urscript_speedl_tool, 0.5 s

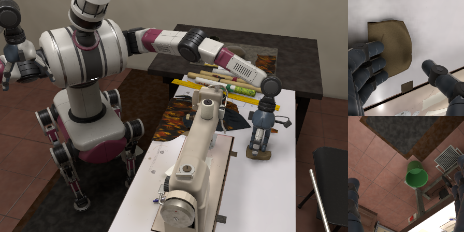R -492 616 976, 0 100 0, 87 0 49, 126, tips 0 -75 145, 23 74 147, 0 74 147, -23 74 147. L 301 857 894, -16 90 -40, -35 -43 -83, 49, tips 0 31 145, 23 -37 146, 0 -35 146, -23 -32 146. Camera 1649, 0 62 79, 100 0 0

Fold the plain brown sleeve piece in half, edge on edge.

speedl(in_tool([0.000, 0.000, 0.000, 0.00, 0.00, 0.00]), a=5) # right
rq_move(0) # right
set_thumb([0.000, 0.000, 0.000]) # right
set_index([0.000, 0.000, 0.000]) # right
set_middle([0.000, 0.000, 0.000]) # right
set_ring([0.000, 0.000, 0.000]) # right
speedl(in_tool([0.003, 0.017, -0.048, 0.00, 0.00, 0.00]), a=5) # left
rq_move(154) # left
set_thumb([0.000, 0.000, 0.000]) # left
set_index([0.000, 0.000, 0.000]) # left
set_middle([0.000, 0.000, 0.000]) # left
set_ring([0.000, 0.000, 0.000]) # left
